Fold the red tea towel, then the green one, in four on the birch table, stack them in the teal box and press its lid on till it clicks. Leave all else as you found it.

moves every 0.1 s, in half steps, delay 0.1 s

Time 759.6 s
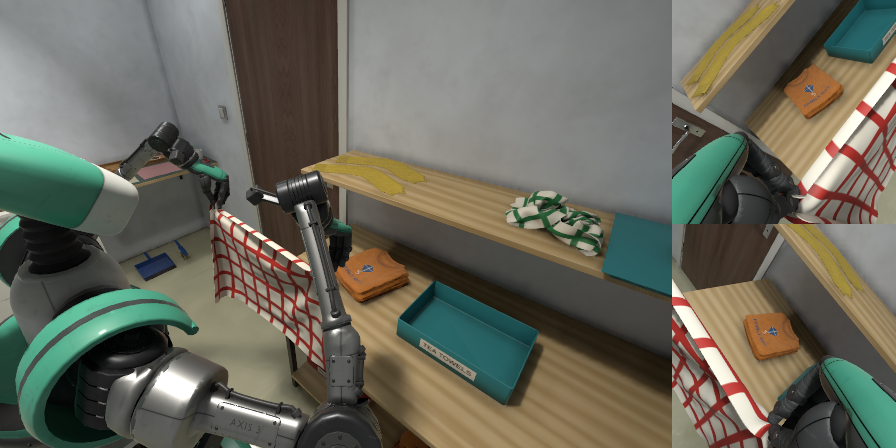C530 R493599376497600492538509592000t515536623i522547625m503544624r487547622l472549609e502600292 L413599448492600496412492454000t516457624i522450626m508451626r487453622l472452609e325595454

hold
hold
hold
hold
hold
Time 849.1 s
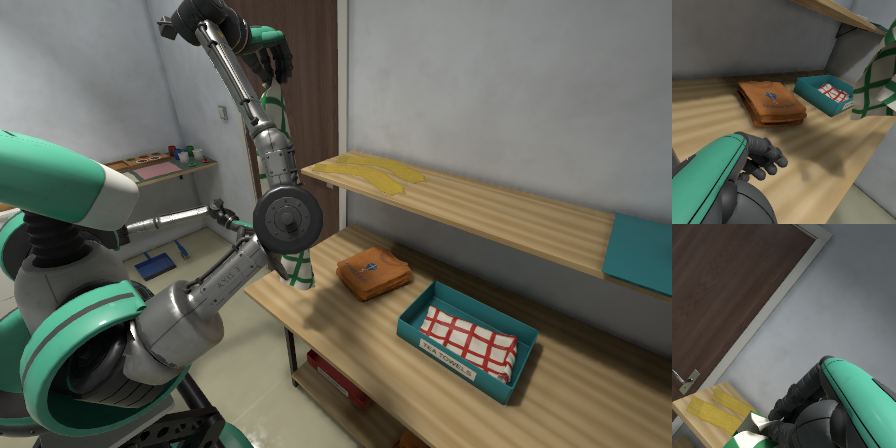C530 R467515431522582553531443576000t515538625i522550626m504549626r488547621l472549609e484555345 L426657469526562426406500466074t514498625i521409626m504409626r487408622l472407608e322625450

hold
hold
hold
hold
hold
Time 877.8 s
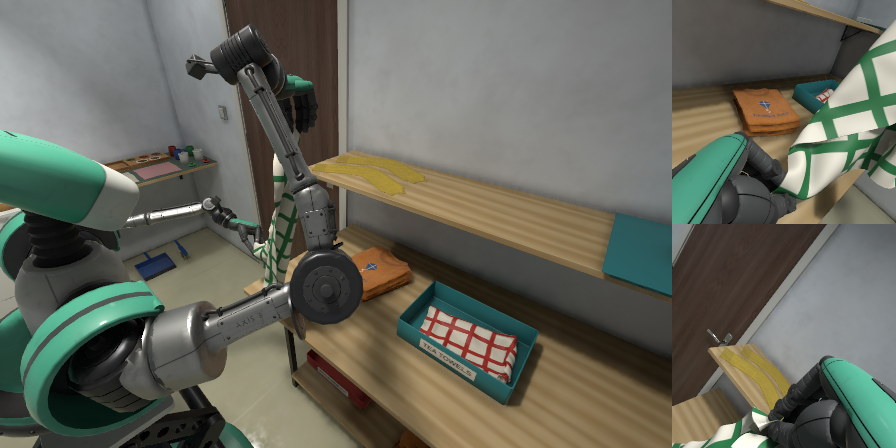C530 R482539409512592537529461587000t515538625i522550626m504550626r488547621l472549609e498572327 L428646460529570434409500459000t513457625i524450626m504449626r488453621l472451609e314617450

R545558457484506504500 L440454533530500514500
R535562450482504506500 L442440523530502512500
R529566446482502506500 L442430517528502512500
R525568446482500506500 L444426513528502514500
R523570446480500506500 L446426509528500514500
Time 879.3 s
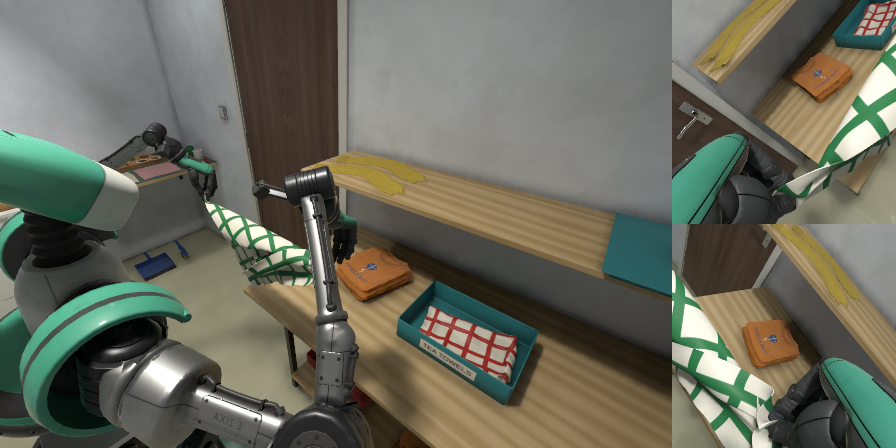C530 R496598378497600493534507594000t515539625i522550626m504550626r488547621l472549609e497594288 L394601470494600494410492457000t513456624i524449626m504449626r488453621l472451609e304595449

R500514496 L496490500504500504500
R500504498
hold
hold
hold
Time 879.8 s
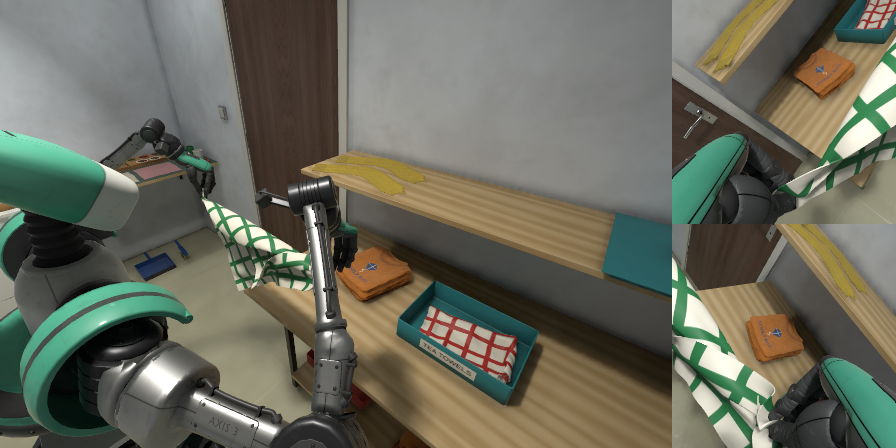C530 R496600377497600492535508593000t515539625i522550626m504550626r488547621l472549609e496594286 L394600470492600496410491457000t513456624i524449626m504448627r488453621l472451609e306596450

hold
hold
hold
hold
hold
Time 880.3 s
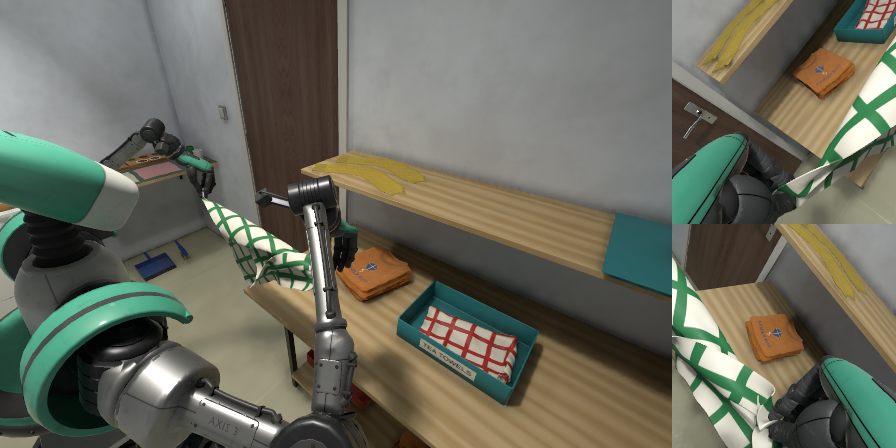C530 R496600377497600492535508593000t515539625i522550626m504550626r488547621l472549609e496594286 L394600470492600496410491457000t513456624i524449626m504448627r488453621l472451609e306596450

hold
hold
hold
hold
hold
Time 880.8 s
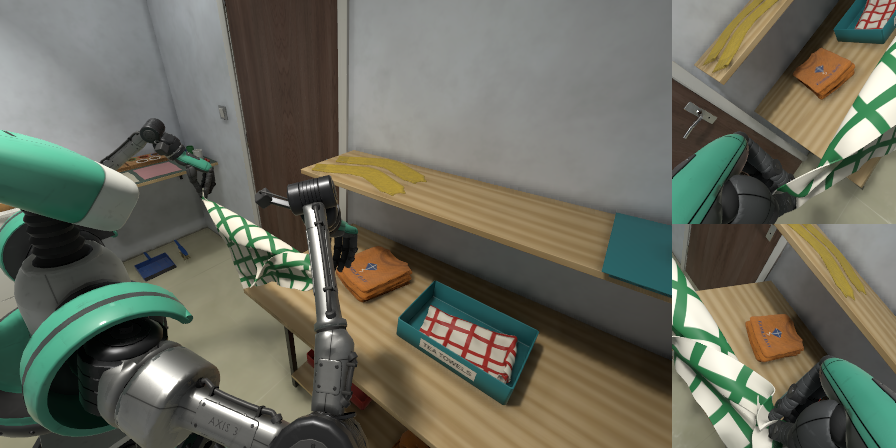C530 R496600377497600492535508593000t515539625i522550626m504550626r488547621l472549609e496594286 L394600470492600496410491457000t513456624i524449626m504448627r488453621l472451609e306596450

hold
hold
hold
hold
hold
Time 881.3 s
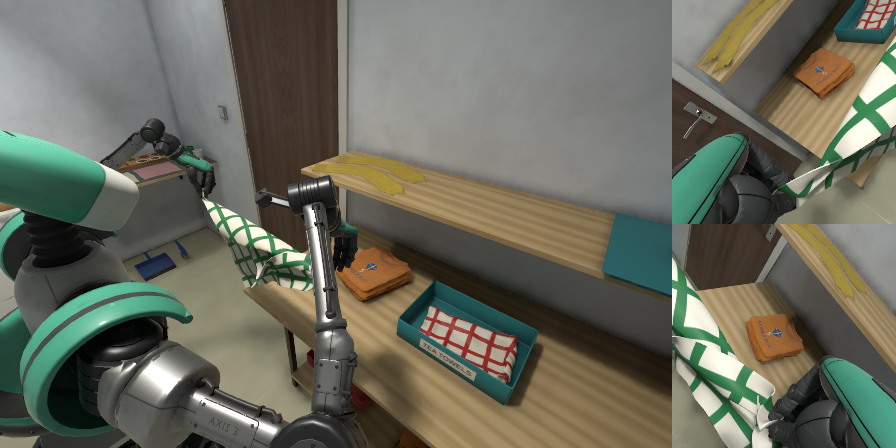C530 R496600377497600492535508593000t515539625i522550626m504550626r488547621l472549609e496594286 L394600470492600496410491457000t513456624i524449626m504448627r488453621l472451609e306596450

hold
hold
hold
hold
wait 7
R500500500500494498500
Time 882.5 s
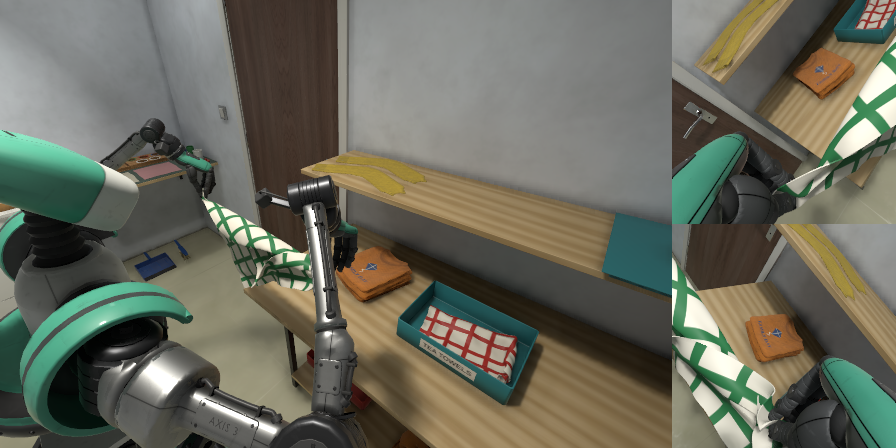C530 R496600377497600492535508593000t515539625i522550626m504550626r488547621l472549609e496594286 L394600470492600496410491457000t513456624i524449626m504448627r488453621l472451609e306596450

R500500500500486496500
R500498498502478492500
R498498498504468488500
R496500498504460484500
R496500498504454482500
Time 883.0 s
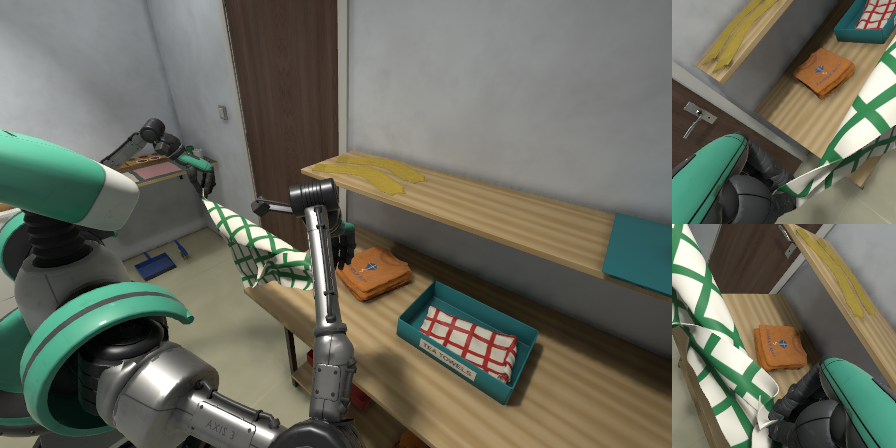C530 R496600377507600495512504599000t515539625i522551626m504550626r488547621l472549609e495594284 L394600470492600496410491457000t513456624i524449626m504448627r488453621l472451609e306596450

R498500498506450482500
R498500498506450482500
R498500498506450482500
R498500496504450482500
R498500496504450482500
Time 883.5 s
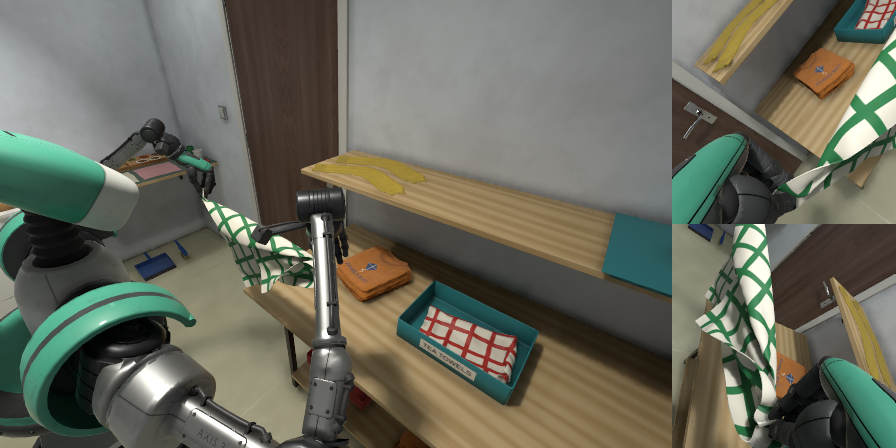C530 R496600377524597507468501595000t515539625i522551626m504550626r488547621l472549609e493594280 L394600470492600496410491457000t513456624i524449626m504448627r488453621l472451609e306596450

R498500498506452482500
R498500498506452482500
R498502496504450482500
R500502496504450482500
R500500496506452484500
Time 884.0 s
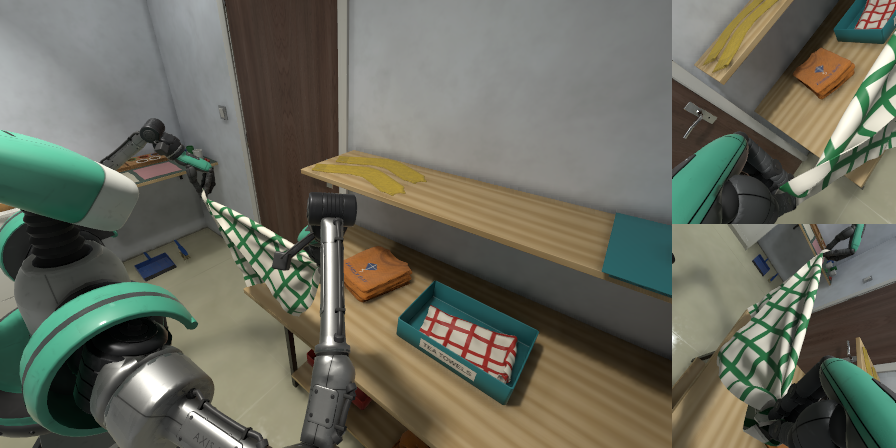C530 R496600377533591525430506571000t515539625i522551626m504550626r488547621l472549609e492594278 L394600470492600496410491457000t513456624i524449626m504448627r488453621l472451609e306596450

R500500496504458486500
R500500498502466488500
R500500500502476490500
R500500498502486494500
R500500498
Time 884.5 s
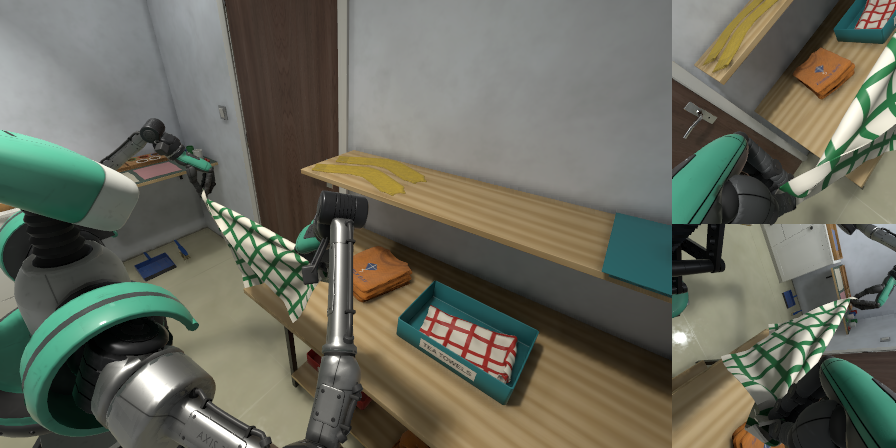C530 R496600377534587537414513549000t515539625i522551626m504550626r488547621l472549609e493595279 L394600470492600496410491457000t513456624i524449626m504448627r488453621l472451609e306596450

R500500498500498500500
hold
hold
hold
R500498500
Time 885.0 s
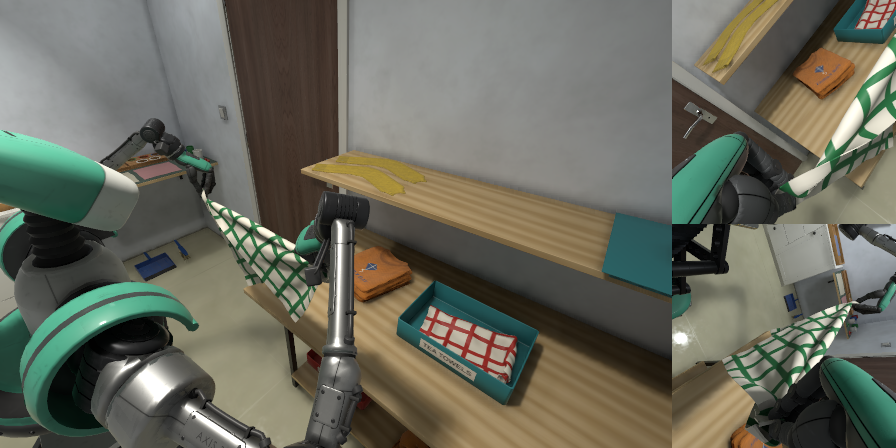C530 R496600377533587537413513548000t515539625i522551626m504550626r488547621l472549609e493595279 L394600470492600496410491457000t513456624i524449626m504448627r488453621l472451609e306596450

hold
hold
hold
hold
hold
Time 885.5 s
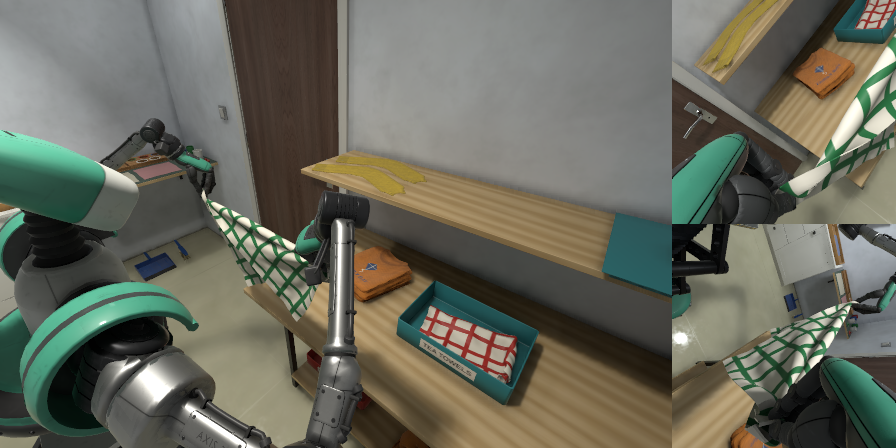C530 R496600377533587537413513548000t515539625i522551626m504550626r488547621l472549609e493595279 L394600470492600496410491457000t513456624i524449626m504448627r488453621l472451609e306596450

hold
hold
hold
hold
hold
hold
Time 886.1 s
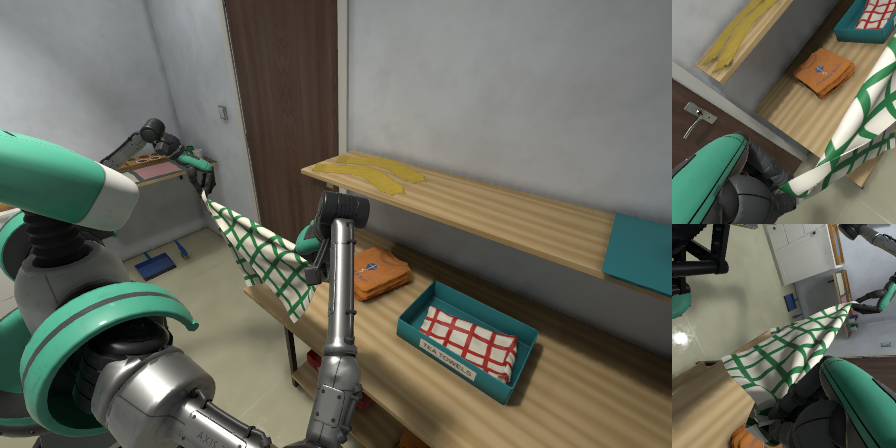C530 R496600377533587537413513548000t515539625i522551626m504550626r488547621l472549609e493595279 L394600470492600496410491457000t513456624i524449626m504448627r488453621l472451609e306596450

hold
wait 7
R500512500498500502500 L498512498
R500528500496502504500 L498528498500500502500
R498550498492504508500 L498550498498500504500
R498570496490504510500 L496572498498500504500
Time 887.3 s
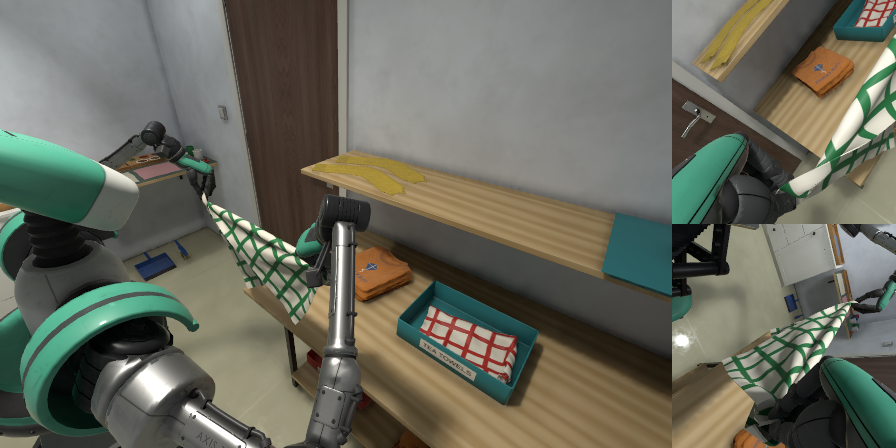C530 R495605377532588535414512549000t515539625i522551626m504550626r488547621l472549609e492595278 L394604470491600496410490457000t513456624i524449626m504448627r488453621l472451609e302594447

R498590496488504514500 L496592496498500504500
R498602496486506516500 L496604496498500504500
R500608498486506516500 L496610496498500504500
R504606502486506516500e502514504 L500608500498500504500
R510598512490508514500 L508600510500500500500
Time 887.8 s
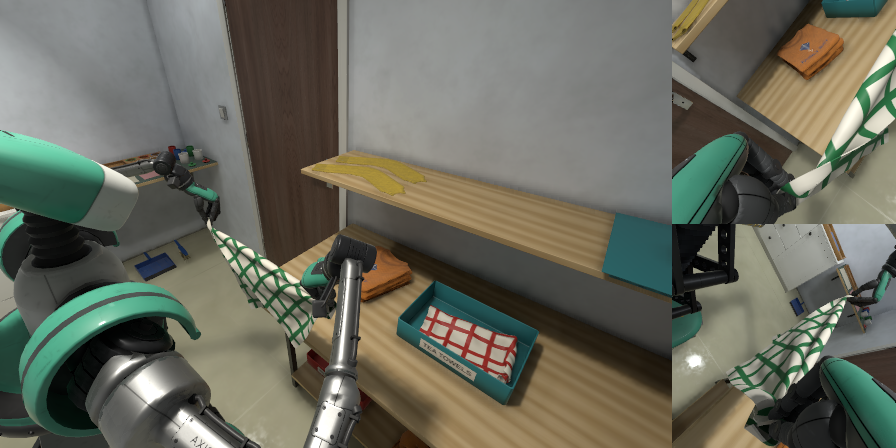C530 R495631376520595522415506552000t515539625i522551626m504550626r488547621l472549609e491598276 L393631469487599494411485457000t513456624i524449626m504448627r488453621l472451609e296587441

R520586522494508510500 L518590520502500496500
R532576534500510504500 L530578534504500492500
R541566547504512500500 L539568547506498490500
R549560555506512498500 L547562555508498486500
R551556559508512496500 L551558559508500484500e534562518
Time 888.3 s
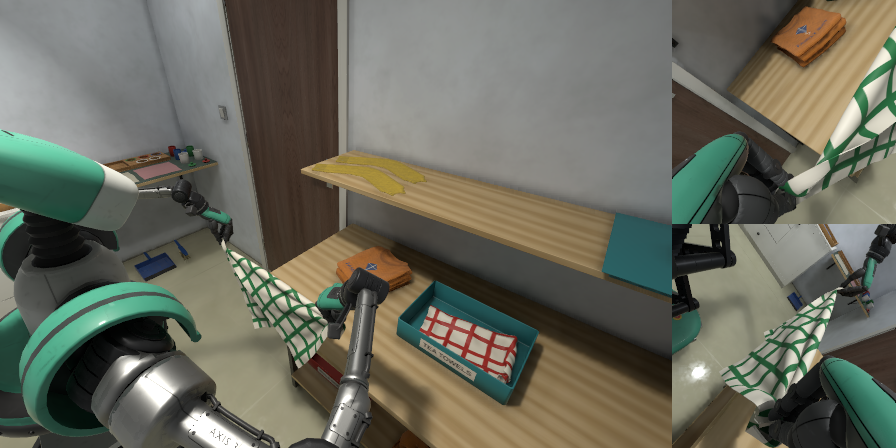C530 R502653384516597518419502559000t515539625i522551626m504550626r488547621l472549609e494609286 L400652477492600496410491457000t513456624i524449626m504448627r488453621l472451609e302600446

R553550559510514496500 L551552559508500484500
R555542561510516496500 L553544561510500484500
R555530561510518496500 L553532561510500486500
R555516561512520498500 L553518563508500486500
R557502561514522498500e503514544 L555504563508500486500
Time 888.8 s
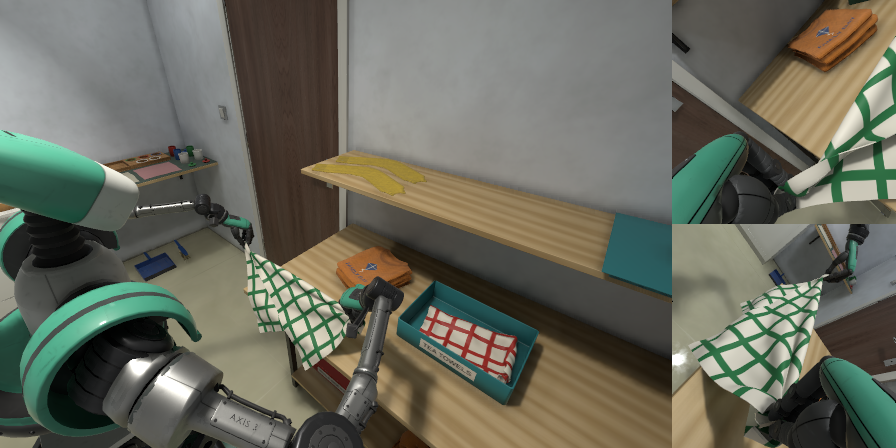C530 R517665400520595523429498570000t515539625i522551626m504550626r488547621l472549609e495619299 L415664493505600502410505457000t513456625i524449626m504448627r488453621l472451609e314616450

R557492563516524498500e503508544 L555496563508500488500
R557488563516526498500 L555490565508498488500
R555492561514526500500 L555492563506498488500
R553498559514528502500 L551500559506500488500
R551506557514528502500 L549510557506500490500
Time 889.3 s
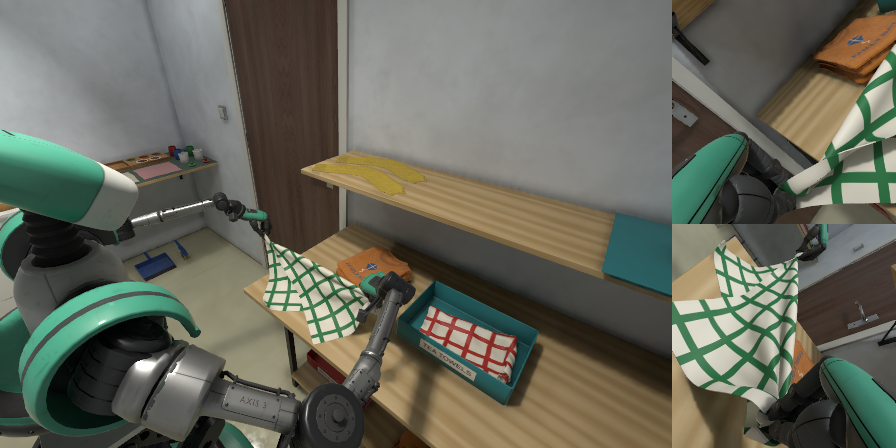C530 R532665417526592529446489583000t515539625i522551626m504550626r488547621l472549609e495622313 L430664510516599507411517457000t513456625i524449626m504448627r488453621l472451609e330623453

R547516551514528502500 L545520553506500492500
R541526545512528504500 L539528547506500492500
R536530538510526506500 L534532538
R530526532510522504500 L528530532504498494500
R524518522508516502500 L520520524
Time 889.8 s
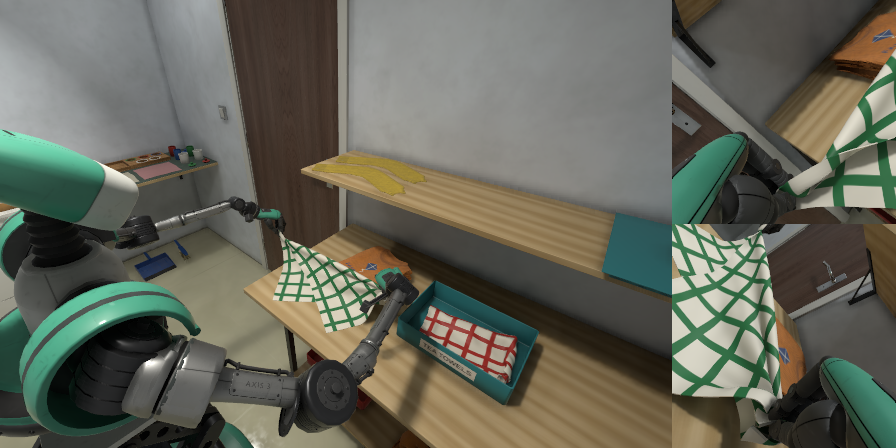C530 R543672429528591532468478592000t515539625i522551626m504551626r488547621l472549609e493626325 L441671522522597510412524458000t513456625i524449626m504448627r488453621l472451609e346627453

R516512514504510502500 L512512516
R508504506502506500500 L506504506
hold
L500500500
hold
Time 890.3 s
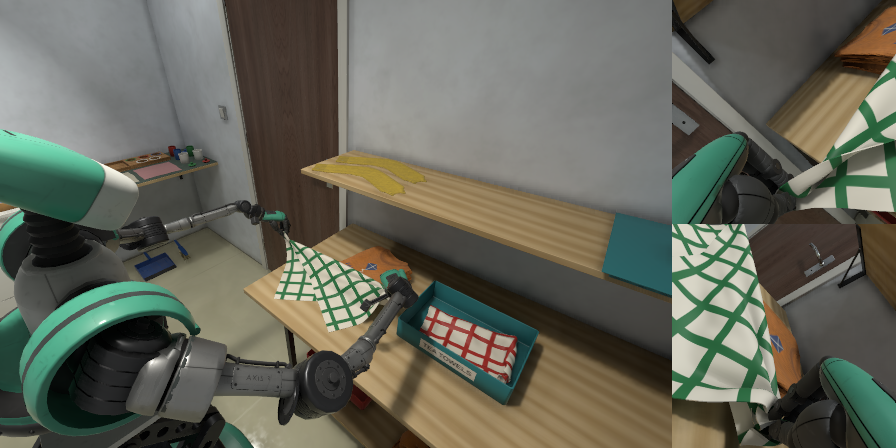C530 R546674432529590532474475593000t515539625i522551626m504551626r488547621l472549609e492627327 L443674525523597511413525458000t513456625i524449626m504449627r488453621l472451609e350628453

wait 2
R500498500
R500496500 L498498500
hold
L498498502
hold
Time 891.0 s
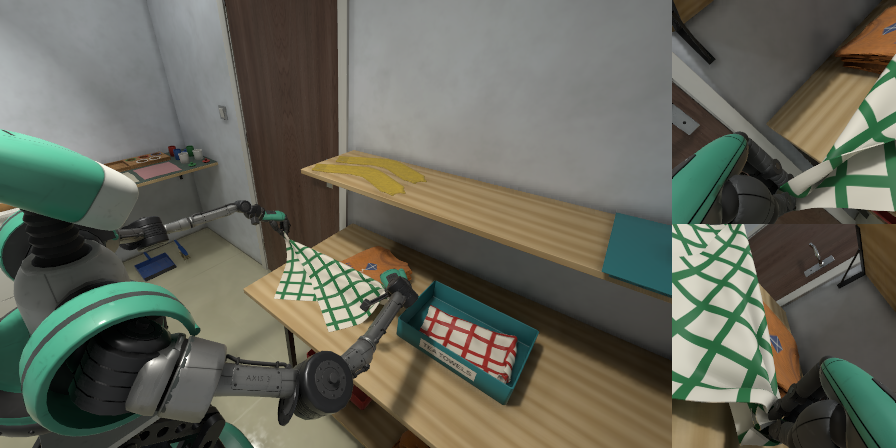C530 R546674432529590532474475593000t515539625i522551626m504551626r488547621l472549609e492627327 L443674525523597511413526458000t513456625i524449626m504449627r488453621l472451609e350628453

L500498500
hold
R500498500
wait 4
Rt504533484i497481491m501491494r500501500l500501500
Rt502518492i499494497m500501498r499509502l498508501
Rt500490499i500516501m499521501r498527503l497521502
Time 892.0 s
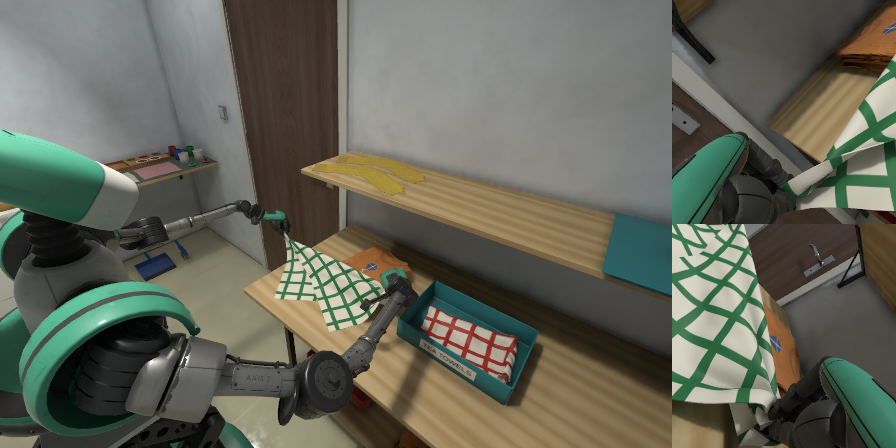C530 R546674432529590532474475593000t515540625i522551626m505552626r487549622l472551610e492627327 L443674525523597511413526458000t513456625i524449626m504449627r488453621l472451609e350627453

Rt500476500i500527500m499528500r500529501l499529501
Rt501469500i499526499m500523498r500526499l502525499
Rt500478500m500513498r502512497
Rt500491499i499508499r501505498l502507498
Rt500498500
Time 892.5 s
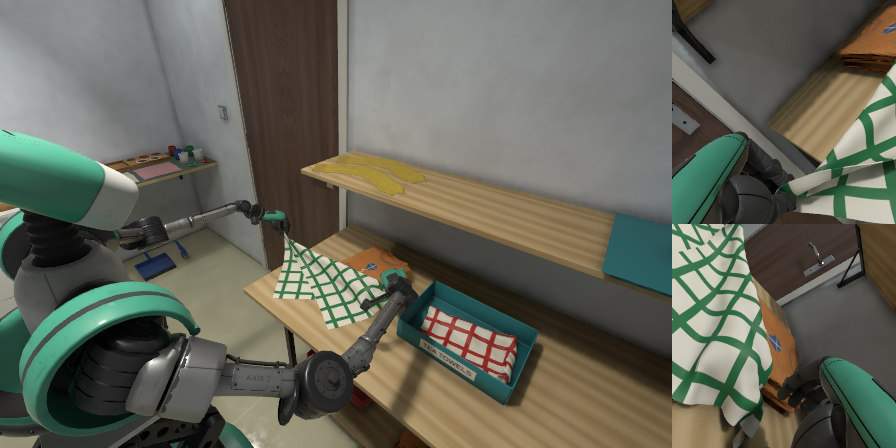C530 R546674432530590532474475593054t515512624i521580625m504581625r488582622l472582610e492627327 L443674525523597511413526458000t513456625i524449626m504449627r488453621l472451609e350627453

Rr500501500
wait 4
R500498500
R500494498500502502500
R496486494500504504500
R492478492498508508500
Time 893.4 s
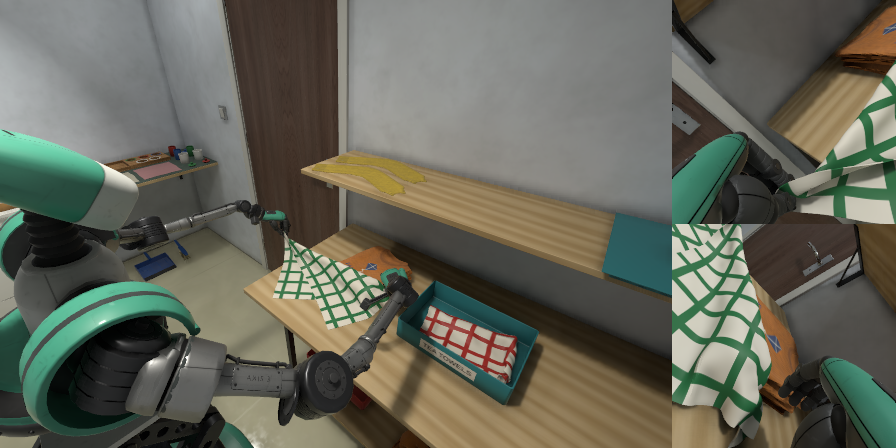C530 R545672431529590532476475594055t515512624i521582625m504581625r488582622l472584609e492626326 L443674525523597511413526458000t513456625i524449626m504449627r488453621l472451609e350627453

R478474488494514512500e514482468
R462472486492522516500
R438476483492530520500
R420480485492534524500
R408488485490538528500
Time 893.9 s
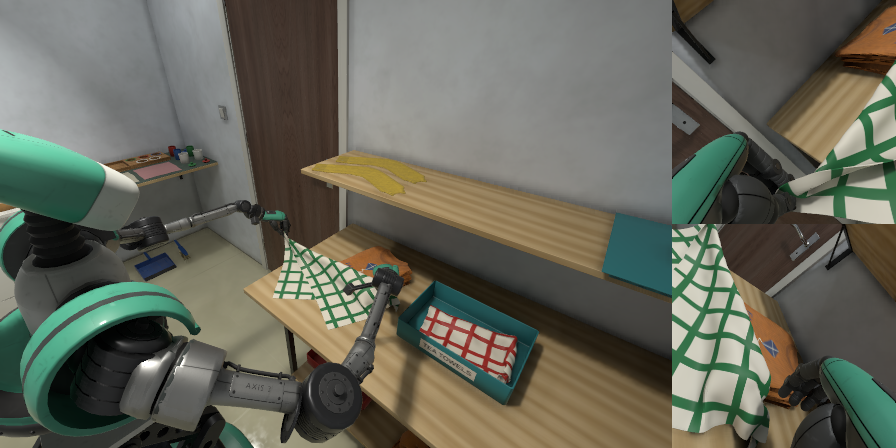C530 R532666428520596521501479598055t515512624i521582625m504581625r488582622l472584609e495622316 L443674525523597511413526458000t513456625i524449626m504449627r488453621l472451609e350628453

R402496487488540528500
R408506487488536524500
R418518487490532522500
R432534489490526518500
R444546491490518512500
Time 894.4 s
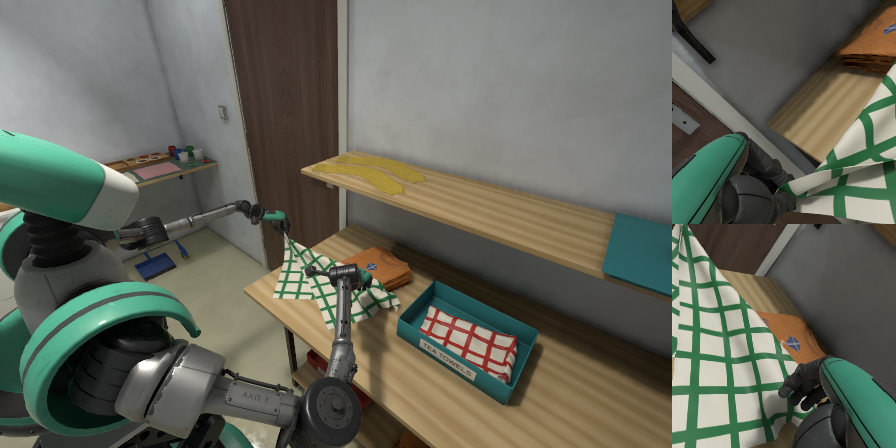C530 R509670424504600507534492594055t515512624i521582625m504581625r488582622l472584609e494625312 L443674525523597511413526458000t513456625i524449626m504449627r488453621l472451609e350628453

R458550491492512506500
R470548494494508504500
R482536494496504502500
R488524496498502502500
R494510498
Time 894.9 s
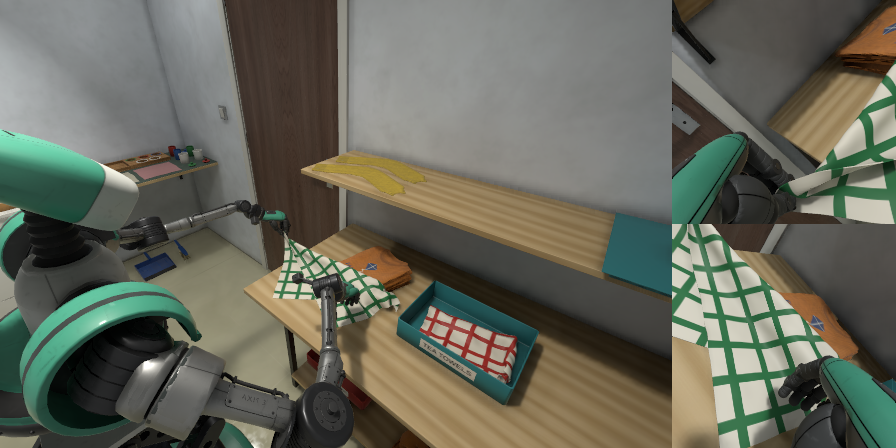C530 R501681422501600502541498591055t515512624i521582625m504581625r488582622l472584609e491630313 L443674525523597511413526458000t513456625i524449626m504449627r488453621l472451609e350628453

R498504500
R500500500
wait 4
R500500498
hold
hold
R498500500
R496506504500502500500
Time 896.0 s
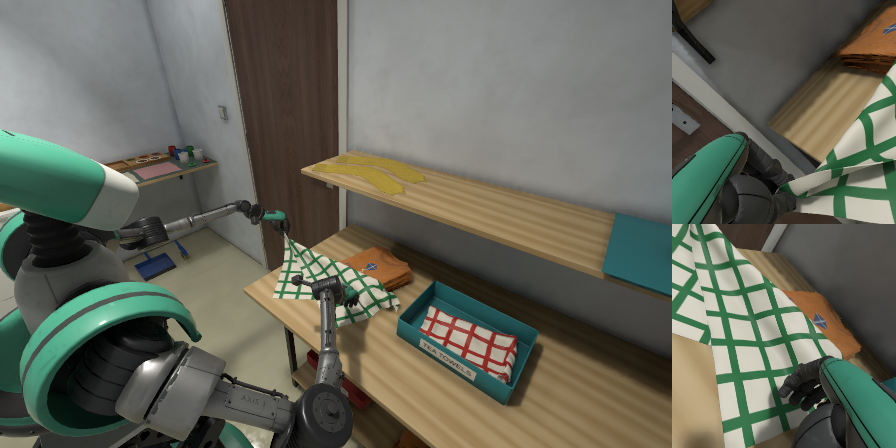C530 R501681422500600502541498591055t515512624i521582625m504581625r488582622l472584609e491630313 L443674525523597511413526458000t513456625i524449626m504449627r488453621l472451609e350628453

R494514508
R492524512498504500500
R490532516500506498500
R490538516
R492538512500504500500
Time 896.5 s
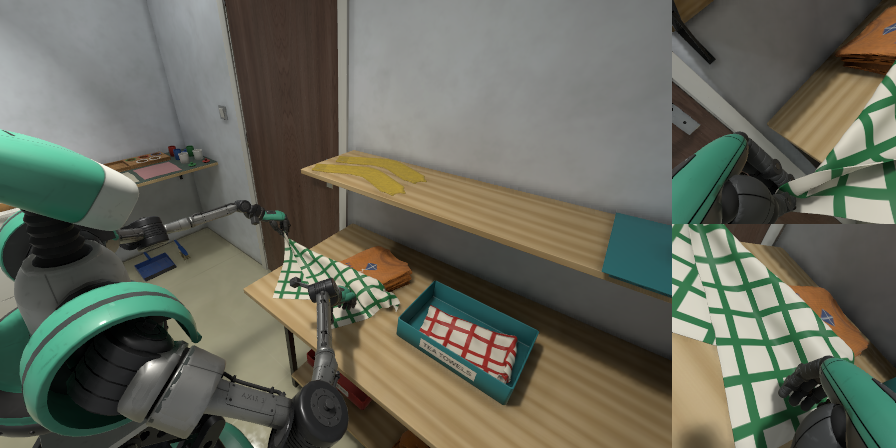C530 R499688425501600502544498590055t515512624i521582625m504581625r488582622l472584609e489634317 L443674525523597511413526458000t513456625i524449626m504449627r488453621l472451609e350628453

R494534508
R498526504
R500516500
R500514498t500501500
R500514498
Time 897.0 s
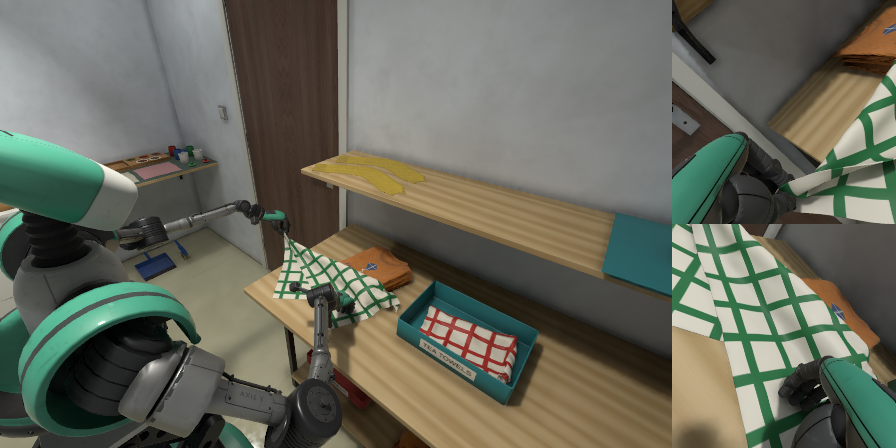C530 R498693426501600502545498589056t515511624i521582625m504581625r488582622l472584609e487636319 L443673525523597511413526458000t513456625i524449626m504449627r488453621l472451609e350628453

hold
Rt501502500
hold
Rt501504500i500497500m500498500r500497500l500496500
Rt501506500i500495500m500495500r500495500l500494500
Ri500495500r500495500l500494500
Ri500495500m500496500r500495500l500494500
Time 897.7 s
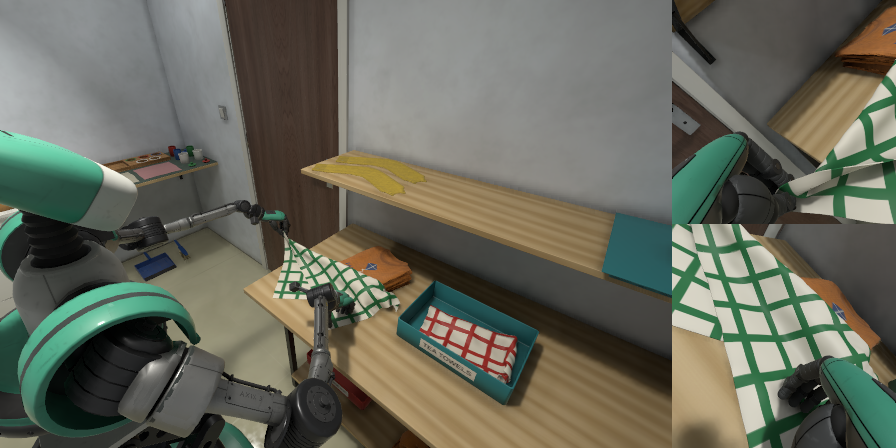C530 R498693426500600501545499589052t514511624i521578625m504578625r488578622l472579609e487636319 L443674525523597511413526458000t513456625i524449626m504449627r488453621l472451609e350628453

Ri500495500m500496500r500495500l500494500
Ri500495500m500496500r500495500l500494500
Rt501501500i500495500m500496500r500495500l500494500
Ri500495500m500496500r500495500l500495500
Ri500495500m500496500r500495500l500495500
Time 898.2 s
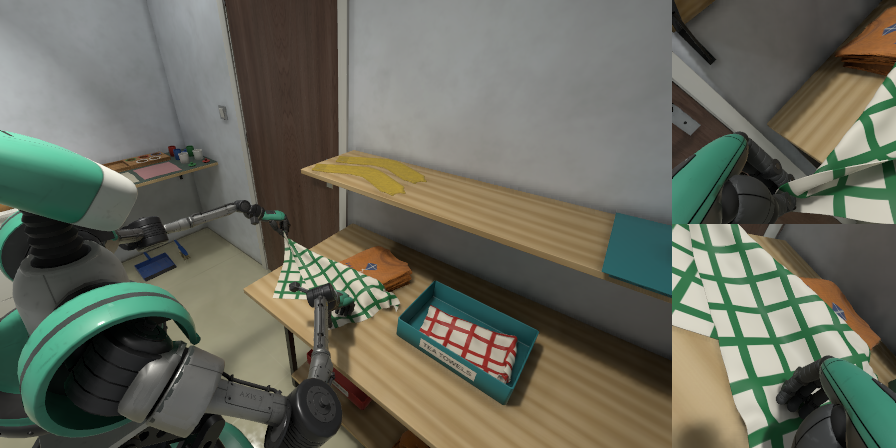C530 R498693426501600501545498589046t514510624i521572625m504572625r488571622l472569609e487636319 L443674525523597511413526458000t513456625i524449626m504449627r488453621l472451609e350628453

Ri500495500m500496501r500495500l500495500
Ri500495500m500496501r500495500l500495500
Ri500495500m500495500r500495500l500495500
Ri500495500m500495500r500495500l501495500
Ri500495500m500495500r500495500l501495500
